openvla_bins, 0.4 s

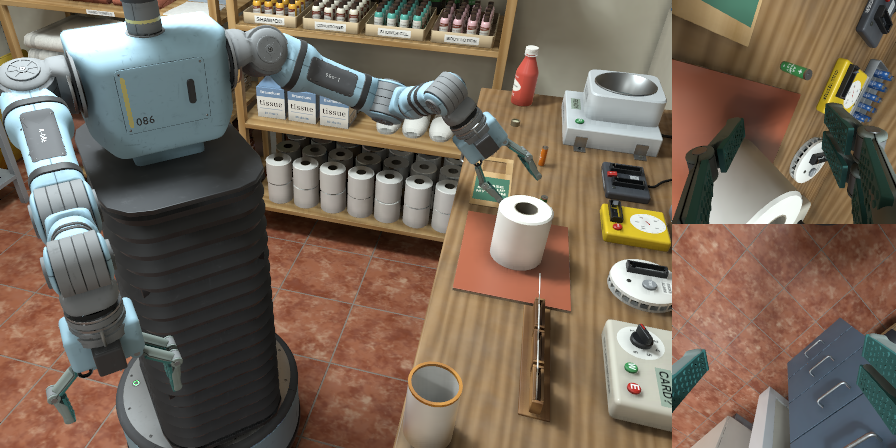R -279 229 768, -1 81 59, 88 -28 39, 120. L 346 -81 1135, 65 66 38, 76 -60 -25, 69. Camera 705, 1 -81 -59

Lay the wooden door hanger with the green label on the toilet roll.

128 128 128 128 128 128 255 132 112 167 154 137 75 128
